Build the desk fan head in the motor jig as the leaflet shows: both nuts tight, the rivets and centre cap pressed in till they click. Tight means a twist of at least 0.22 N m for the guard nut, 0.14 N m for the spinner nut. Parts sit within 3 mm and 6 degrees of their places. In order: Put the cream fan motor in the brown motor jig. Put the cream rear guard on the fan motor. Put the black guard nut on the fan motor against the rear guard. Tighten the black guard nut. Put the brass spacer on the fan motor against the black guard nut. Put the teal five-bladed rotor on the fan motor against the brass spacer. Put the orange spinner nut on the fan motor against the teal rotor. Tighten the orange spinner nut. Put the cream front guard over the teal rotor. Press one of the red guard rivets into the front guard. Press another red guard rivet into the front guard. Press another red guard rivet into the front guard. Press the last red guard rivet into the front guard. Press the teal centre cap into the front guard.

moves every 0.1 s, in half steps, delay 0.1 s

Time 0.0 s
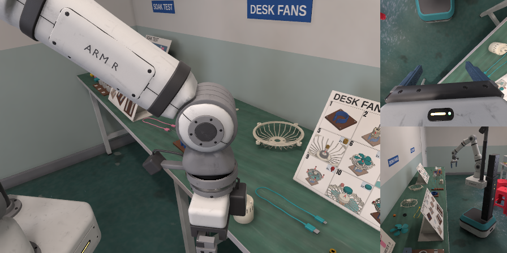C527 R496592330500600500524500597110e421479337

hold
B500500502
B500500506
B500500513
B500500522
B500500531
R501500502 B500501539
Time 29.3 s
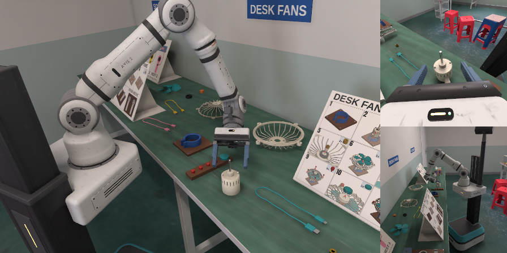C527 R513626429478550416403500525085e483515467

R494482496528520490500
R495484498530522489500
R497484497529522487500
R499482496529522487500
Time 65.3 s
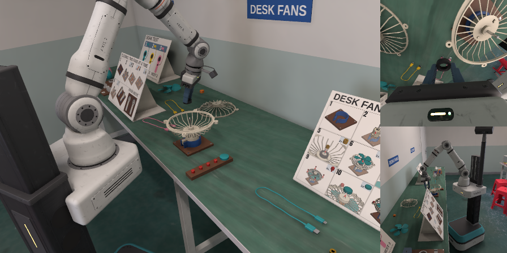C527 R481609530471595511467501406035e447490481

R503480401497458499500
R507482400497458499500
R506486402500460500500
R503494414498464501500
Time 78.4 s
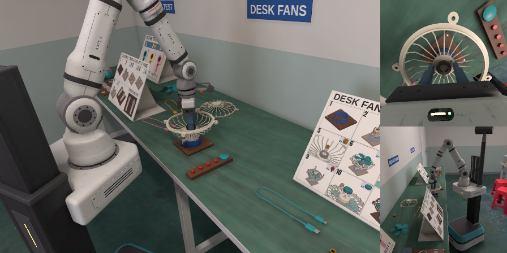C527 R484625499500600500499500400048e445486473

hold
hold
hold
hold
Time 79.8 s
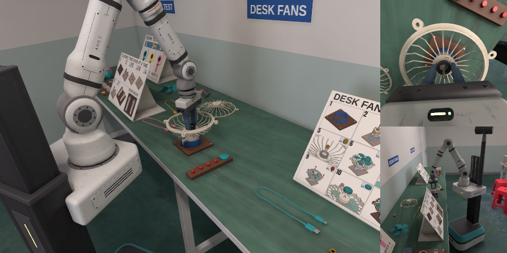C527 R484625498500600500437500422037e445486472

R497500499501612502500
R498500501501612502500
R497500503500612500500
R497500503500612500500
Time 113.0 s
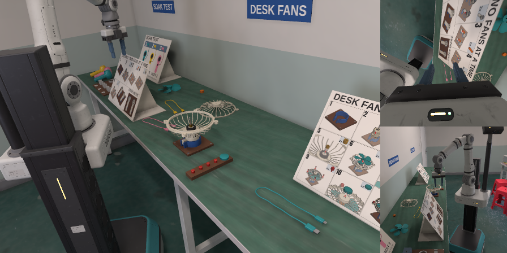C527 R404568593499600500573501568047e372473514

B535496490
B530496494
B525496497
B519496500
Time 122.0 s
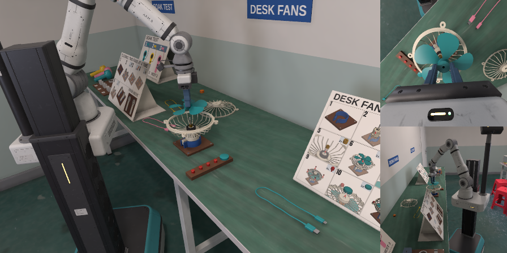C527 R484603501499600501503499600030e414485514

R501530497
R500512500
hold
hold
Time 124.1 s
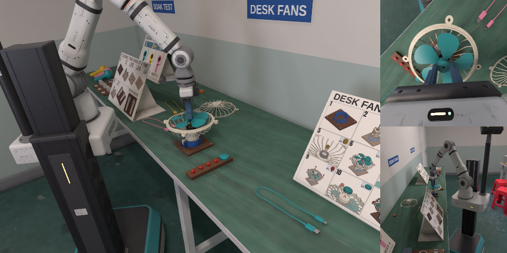C527 R484614500500600500502500600030e420489512

R502512499
R500512500
R500510500
R498510501
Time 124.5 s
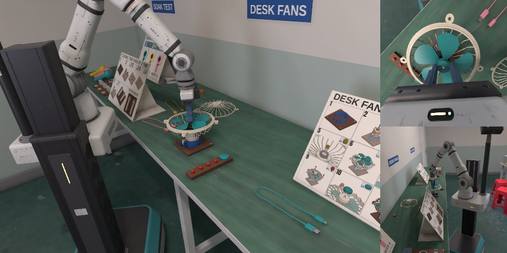C527 R484617500500600500502500600030e422490512

R498508501
hold
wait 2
R500500500500500500517
hold
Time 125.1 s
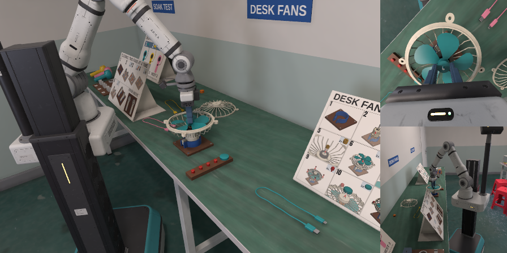C527 R483618500500600500502500600030e422490512

hold
hold
hold
hold
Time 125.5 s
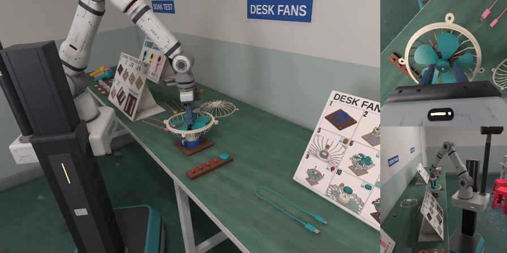C527 R483618500500600500502500600047e422490512

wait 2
R501476510500498500500
R503458527501496497500
R506464559501494496500
R508490588501490497503
R515506609499488498500
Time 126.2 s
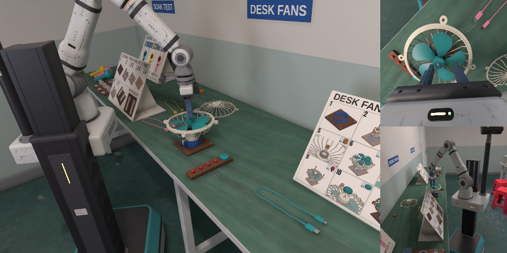C527 R484613505501600500500500600047e419488515

R514510616501488496500
R514512616501488496496
R514514616502488495495
R515514614502486495500
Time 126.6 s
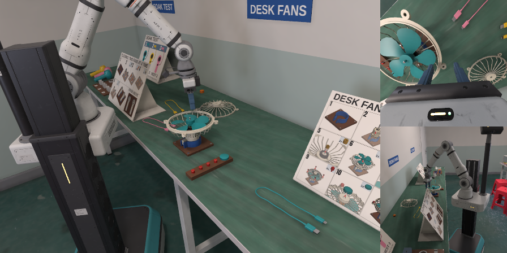C527 R487614527504600500491500600050e420488525

R512512612502486495500
R512512610502488495500
R512516610502488495500
R511516615502488495500
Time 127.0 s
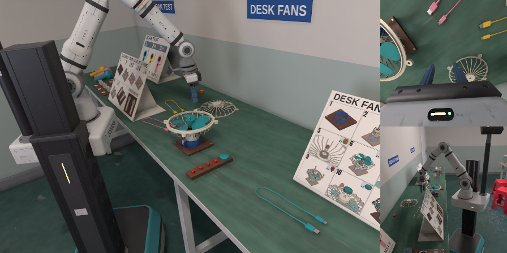C527 R489617550507600501483500598045e423491535

R509512620501486496500
R509510620502486495503
R508510618502486495500
R507510616502488495500
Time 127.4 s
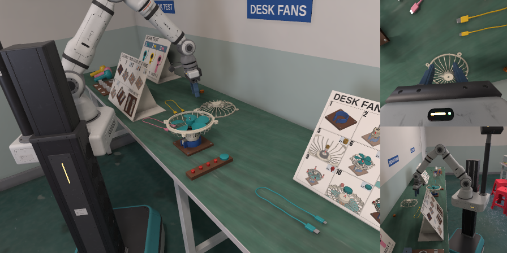C527 R491620573510600502474500596045e425495547

R511508619502488495496
R512510619503488497500
R514510616503488497497
R515512614502486495500
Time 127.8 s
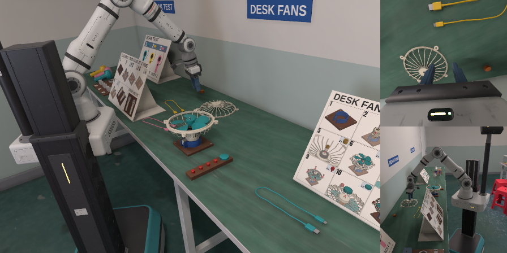C527 R493622597512599504466500594044e426501559

R513512614502486495500
R511512615502488495500
R510510617505488496500
R512510617505488496500
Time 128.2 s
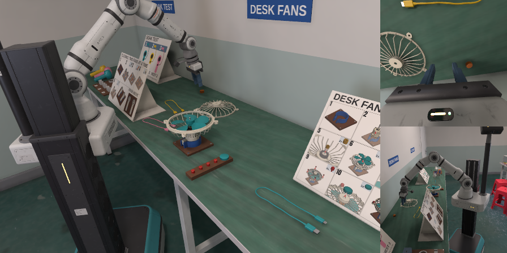C527 R495624620515599507457500590043e428510571

R515514614502488495500
R513526595502488495500
R508536569
R505526537502496499500
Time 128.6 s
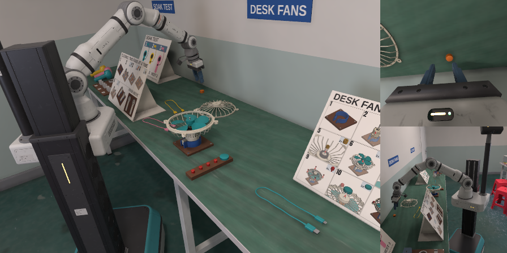C527 R498627642517598509450500587043e430522582

R502510512502498499500
R500500500
hold
hold
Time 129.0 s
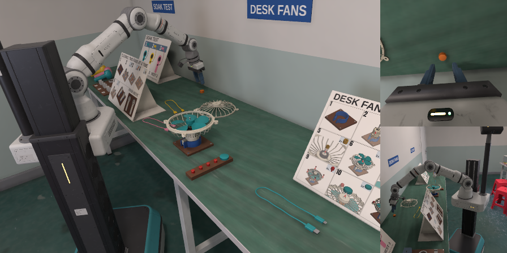C527 R498631647517598511448500585043e430527585

R504534501
R506564500
R506578500
R503558501
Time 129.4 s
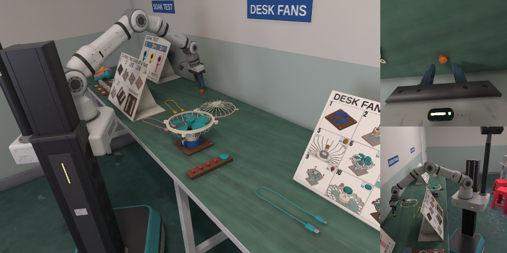C527 R499637647517598511448500585043e432530586

R500532500499500498500
hold
hold
R500498500500500500476
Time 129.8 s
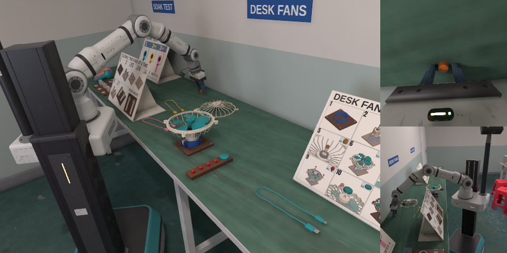C527 R499645647517598510448500586043e434536587

hold
R500500500
hold
hold
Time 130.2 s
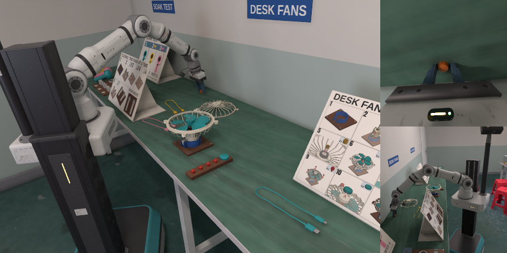C527 R499645647517598510448500586030e434536587

hold
hold
R500500500500500500493
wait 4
R499470492500496500500
R499440479500490500500
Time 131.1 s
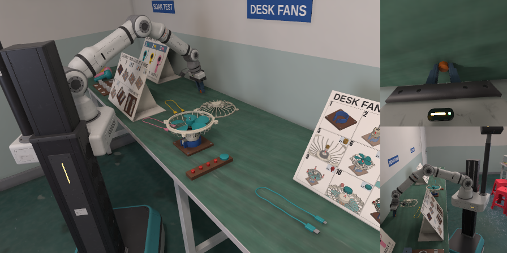C527 R499645647517598510448500585025e434536587

R497422455502480499500
R492432431500472500500
R489440415500464500500
R487448409498462501500
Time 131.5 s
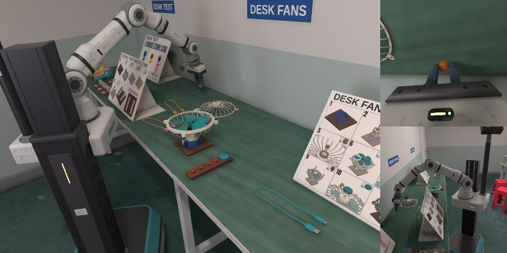C527 R498631637516598513436500577025e431523580

R487460403499460503500
R490470400499462503500
R493478396500462500500
R492482395500460500500
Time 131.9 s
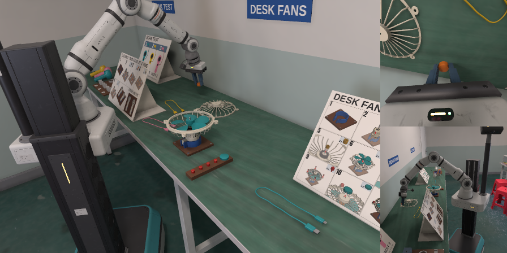C527 R496623617512598517418500557025e430509568

R490486393498460501500
R492486393498460501500
R490484395500460500500
R488482396500460500500
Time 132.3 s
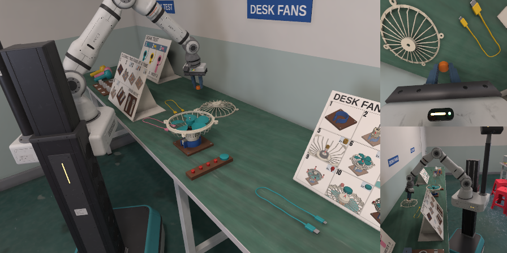C527 R495620596507598520405500532025e429501555

R486482395498462501500
R485484393498462501500
R485484391500460500500
R486486390500460500500
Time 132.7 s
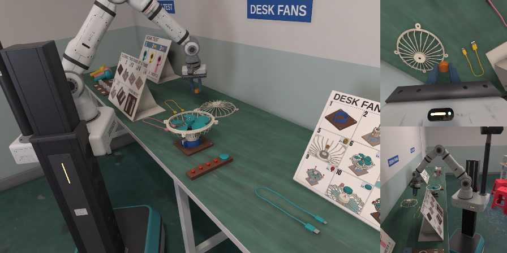C527 R492617575501598521400500506025e427496543

R489486391498460501500
R490486393498460501500
R490486393498460501500
R486486390500462500500
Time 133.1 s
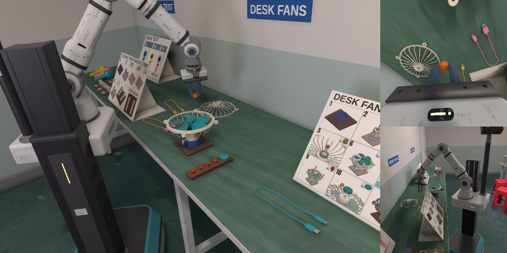C527 R490614553496598521403500478025e426493533

R484486389500462500500
R483482387498460501500
R484482389498460501500
R486484390498460501500
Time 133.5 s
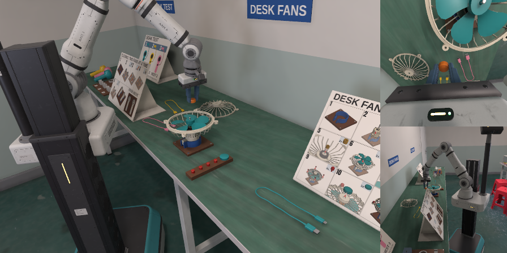C527 R487611530490598519412500452025e424491522

R487484392500462500500
R489482391500462500500
R487488398497464499500
R490500412497468499500
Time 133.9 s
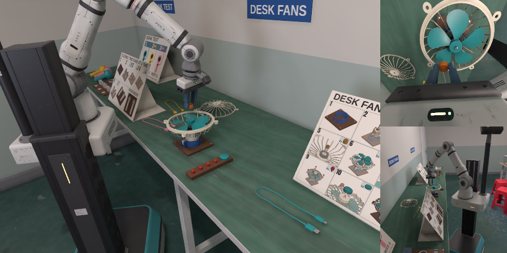C527 R484607509486598516428501431025e423490513

R493518445498480501500
R499530473
R502524493
hold
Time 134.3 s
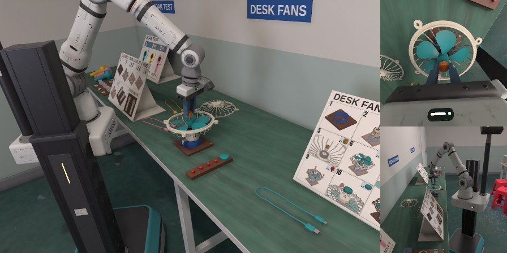C527 R483611499484598513437500423025e424492508

hold
R501500502
R501504502
R499506504
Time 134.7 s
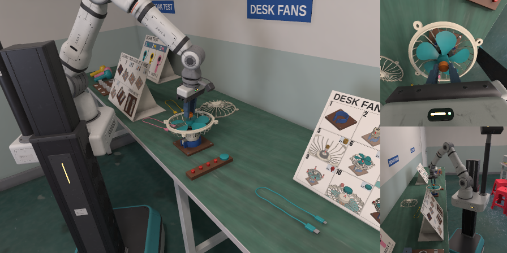C527 R483612499484598513436500423025e425493508

R499506504
R499506504
R501506502
R500506500
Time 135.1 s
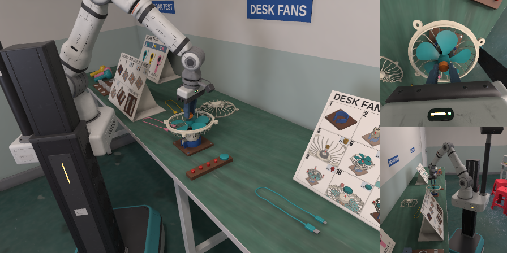C527 R483613499484598513436500423025e426493508

R502506499
R502508499
hold
R501508502
R501508502
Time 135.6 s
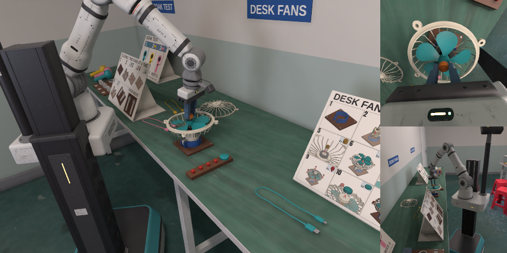C527 R484614499484598513436500423025e426494508

R500500500
hold
hold
hold
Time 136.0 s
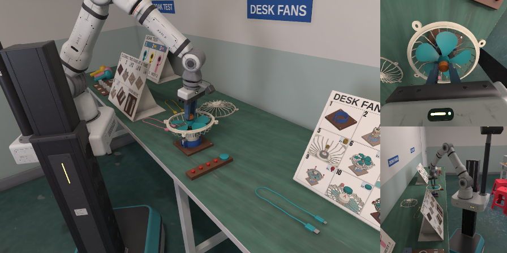C527 R484614499484598513436500423025e426494508

hold
hold
R501500502500500500514
R501500502500498500511
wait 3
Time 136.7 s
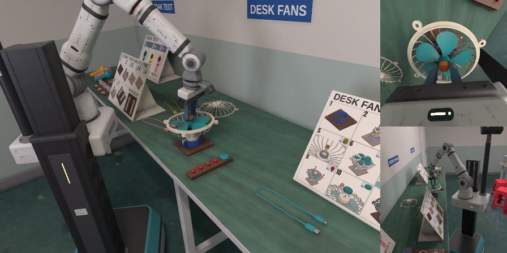C527 R484614499484598513437500422034e426494508

hold
R500500500499502498500
R500500500492500490500
R500498500485500482500
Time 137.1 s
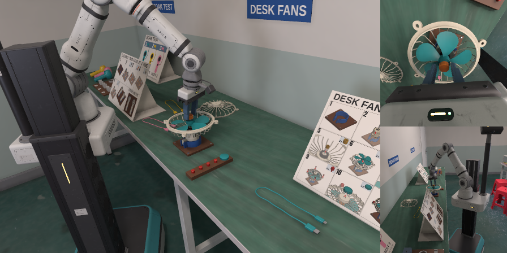C527 R484614499485598513437500423036e426494508

R500496500481500477500
R502496499481500477500
hold
R500500500496500495500
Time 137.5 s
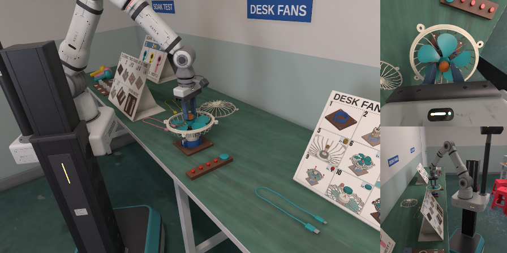C527 R484614499500600500437500422036e421489512

hold
R500500500500500500484
hold
hold
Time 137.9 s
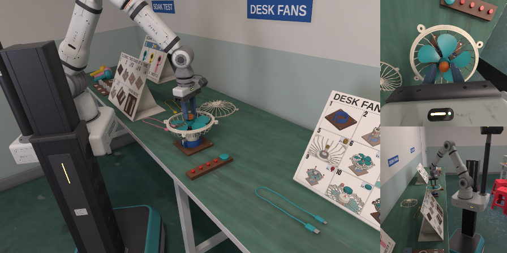C527 R484614499500600500437500422032e420489512

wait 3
R500500500500500500493
hold
hold
R500502500500544500500
R500502500500588500500
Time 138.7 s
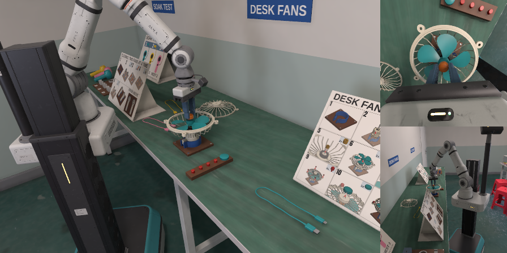C527 R484614499500600500436500423025e420489512

R501502502500614500500
R501502502500616500500
R501502502500616500500
R501504502500614500500
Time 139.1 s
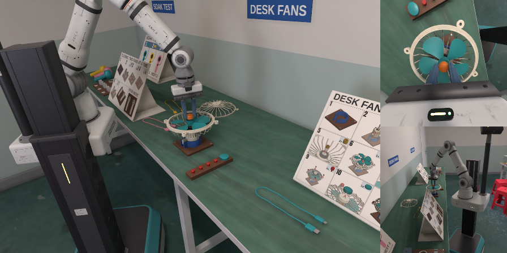C527 R484614499500600499401500489025e420489512

R501502502500614500500
R501502502502616499500
R501502502502616499500
R500502500502616499500
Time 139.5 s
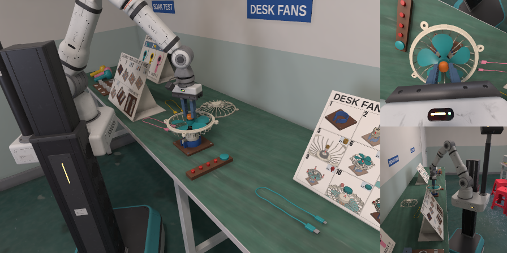C527 R483614499500600499422501563025e420488512

R500502500501614502500
R500502500503614501500
R499502503502614499500
R499500503502616499500
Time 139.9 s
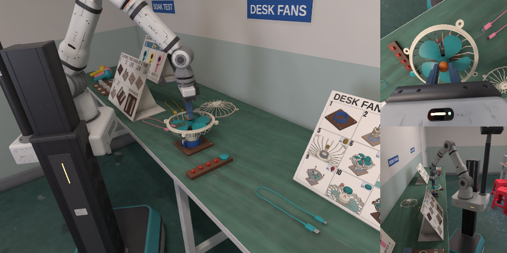C527 R483614499500600500490500600025e420489512

R499500503502616499500
R501500502502614499500
R501500502502614499500
R501500502502614499504
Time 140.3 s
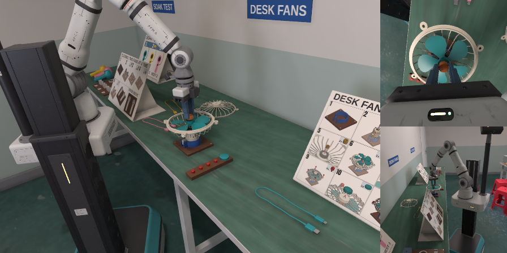C527 R483614500500600500564500577025e419488512

R501500502502616499500
R500500500500614500500
R501502502500614500500
R501502502500614500500
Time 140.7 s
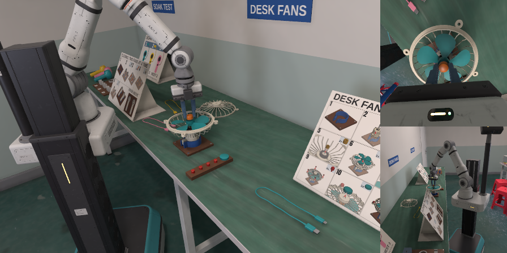C527 R484614500500600501600500508025e420488512

R501502502500616500500
R501500502500616500500
R501502502500614500500
R499502503500614500500
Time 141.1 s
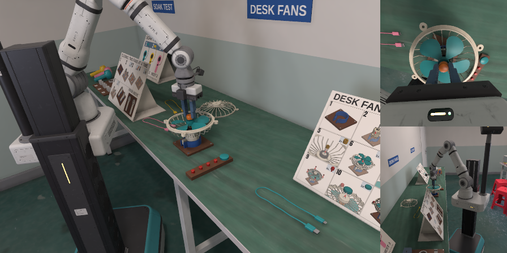C527 R484614500500600500575500434025e420489512

R500502500500614500500
R501502502500608500514
R501502502502570499511
R501502502500530500500
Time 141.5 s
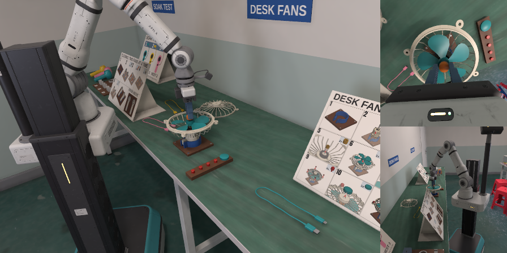C527 R484614500501600500510500400032e420489512

R499500498500506500500
hold
hold
hold
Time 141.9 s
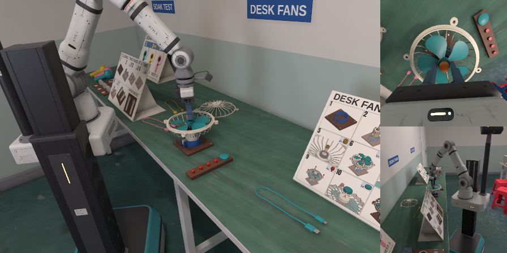C527 R484614499501600500504500400036e420489512

R501498502500456500500
R500498500500414500500
R500498500500390500500
R497498499500390500500
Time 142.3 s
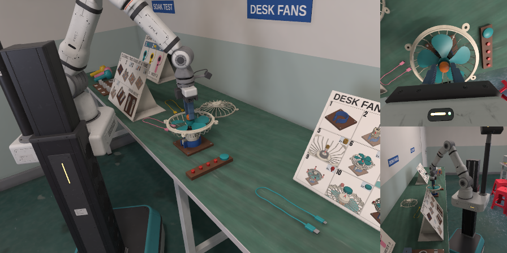C527 R484614500501600500540500408036e420489512

R498500501500388500500
R500500500500388500500
R500500500500388500500
R500500500500390500500
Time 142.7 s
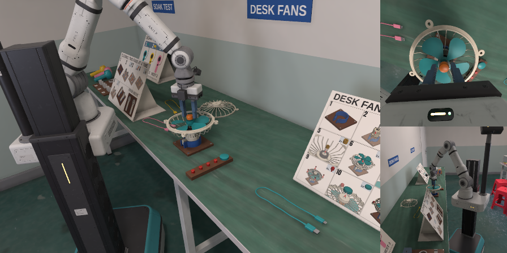C527 R484614500500600501593500462036e420489512

R498500501500390500500
R500500500500388500500
R500498500500388500500
R500498500500388500500
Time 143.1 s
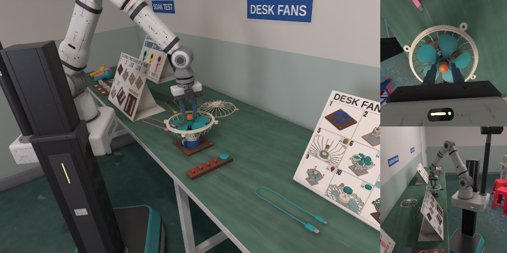C527 R484614500500600501593500538036e420489512

R499498498500390500500
R499500498500390500500
R499500498500390500500
R500500500500388500500
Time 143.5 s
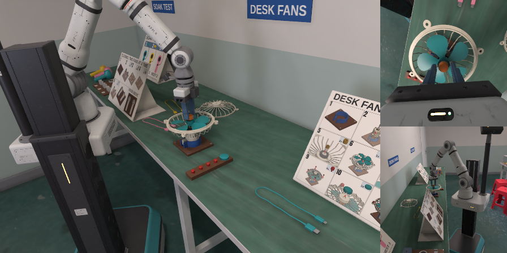C527 R483614500500600501541500591036e420488512

R500500500500388500500
R502500499500388500500
R500500500500388500500
R500498500500388500500
